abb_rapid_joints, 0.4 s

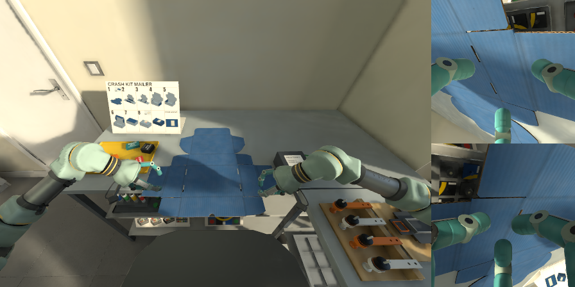R joints 53 63 -62 128 -119 75 141, 401 -180 905, 16 52 -84, 18 82 54, 22, tips 0 -22 143, 16 9 141, -15 9 141. L joints 28 57 -23 120 -122 97 119, 422 236 917, 17 -56 -81, -22 78 -58, 61, tips 0 39 147, 34 -19 147, -33 -20 146. Torso joints 366. Base. Head 0 42. Camera 107 -1 1408, 74 0 -67, 0 -100 0
T_ROB_R: MoveAbsJ [52.7,62.9,-61.6,128.2,-119.1,74.5,141.0], vmax, fine, tool0;
T_ROB_R: g_MoveTo 21.9;
T_ROB_R: Set_thumb [0.0,-22.1,143.1];
T_ROB_R: Set_index [15.6,8.8,141.4];
T_ROB_R: Set_middle [-14.7,8.5,141.2];
T_ROB_L: MoveAbsJ [28.1,57.2,-23.1,120.0,-122.3,96.7,118.7], vmax, fine, tool0;
T_ROB_L: g_MoveTo 61.5;
T_ROB_L: Set_thumb [0.0,38.7,146.8];
T_ROB_L: Set_index [33.7,-19.2,146.6];
T_ROB_L: Set_middle [-33.4,-19.5,146.5];
Set_torso [366.3];
Set_base [0.0,0.0,0.0];
Set_head [0.0,42.0];

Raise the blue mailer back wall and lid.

T_ROB_R: MoveAbsJ [53.3,48.2,-65.3,133.9,-139.3,77.6,154.3], vmax, fine, tool0;
T_ROB_R: g_MoveTo 31.5;
T_ROB_R: Set_thumb [0.0,-24.6,145.2];
T_ROB_R: Set_index [19.2,10.6,144.5];
T_ROB_R: Set_middle [-18.3,11.2,144.2];
T_ROB_L: MoveAbsJ [34.1,49.4,-22.1,98.1,-113.8,92.5,101.9], vmax, fine, tool0;
T_ROB_L: g_MoveTo 66.2;
T_ROB_L: Set_thumb [0.0,40.5,146.8];
T_ROB_L: Set_index [36.1,-20.4,146.6];
T_ROB_L: Set_middle [-35.0,-20.3,146.5];
